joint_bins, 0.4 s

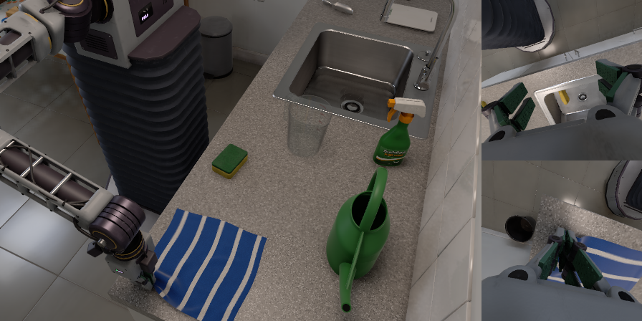R joints 65 93 -80 92 91 -74 -2, 442 -648 937, 0 0 -100, -3 100 0, 3. L joints 89 81 -68 139 -74 104 -120, 349 280 1160, 0 1 -100, 0 100 1, 112. Torso joints 405. Camera 779 -889 1750, -26 60 -76, 91 41 1

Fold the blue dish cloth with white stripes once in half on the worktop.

131 132 135 146 126 118 143 9 128 128 128 128 128 128 128 255 128
